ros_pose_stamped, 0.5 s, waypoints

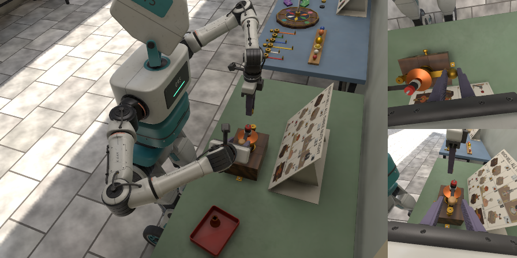R 430 -107 234, -1 82 -57, 100 1 0, 50. L 404 123 189, 0 1 -100, -3 100 1, 27. Base. Camera 650 -856 1093, -33 62 -71, 92 39 -8
right_pose: {position: {x: 0.4302, y: -0.1073, z: 0.2335}, orientation: {x: -0.623, y: -0.630, z: -0.326, w: 0.329}}
right_gripper: {position: 0.0501}
left_pose: {position: {x: 0.4043, y: 0.1231, z: 0.1888}, orientation: {x: 0.013, y: -1.000, z: -0.003, w: 0.001}}
left_gripper: {position: 0.0267}
base: {forward: 0.0000, left: 0.0000, turn_left: 0.000}

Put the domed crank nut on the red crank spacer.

right_pose: {position: {x: 0.4305, y: -0.1070, z: 0.2333}, orientation: {x: -0.623, y: -0.630, z: -0.325, w: 0.329}}
left_pose: {position: {x: 0.4266, y: 0.0333, z: 0.2596}, orientation: {x: 0.468, y: -0.884, z: -0.002, w: -0.001}}
left_gripper: {position: 0.0151}
